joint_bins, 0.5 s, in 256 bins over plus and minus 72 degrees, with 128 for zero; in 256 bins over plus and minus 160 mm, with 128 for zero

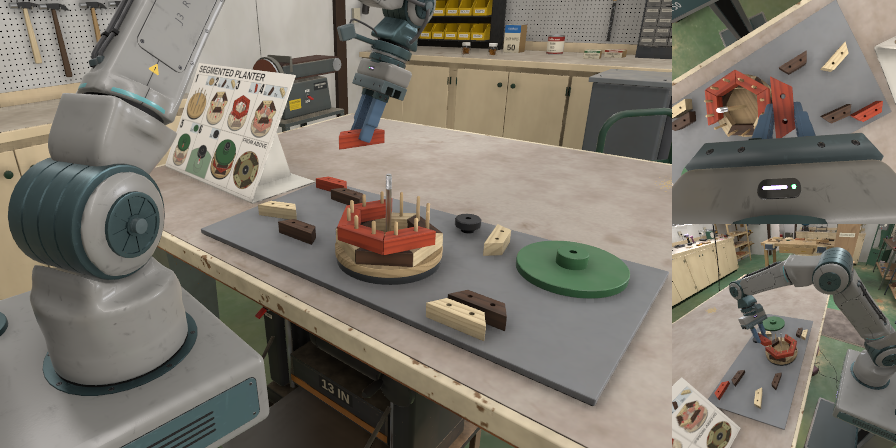R joints -24 36 -24 81 21 89 15, 546 119 204, -38 12 -92, 30 95 0, 27. Torso joints 598. Base. Camera -54 -531 426, 58 70 -41, 76 -65 -4

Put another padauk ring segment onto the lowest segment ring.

139 124 132 137 93 115 52 41 128 128 128 128
